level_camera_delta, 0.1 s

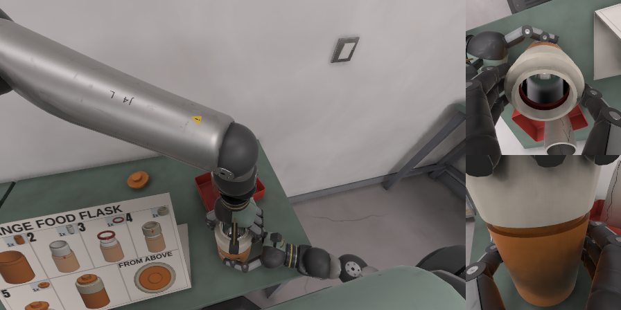R 4 593 205, -96 9 28, 28 0 96, 94, tips 0 -59 145, 23 53 146, 0 53 146, -23 53 146. L 5 493 203, 0 100 0, -99 0 11, 98, tips 0 60 145, 23 -51 147, 0 -56 146, -23 -51 146. Base. Camera 657, 0 73 68, 100 0 0

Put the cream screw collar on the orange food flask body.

R500499501500493500485t500534498i500482500m500482500r500480500 L500501499500557500485t500482501i500509500m500513501r500511500 B500500500
